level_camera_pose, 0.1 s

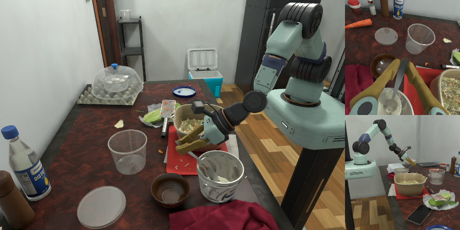R 24 380 464, -76 65 8, 13 4 99, 13. Camera 1281, -1 51 86, 100 1 0
R506595366424565508513504599013

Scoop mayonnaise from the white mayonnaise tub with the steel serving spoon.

R507595366421560507512504599000
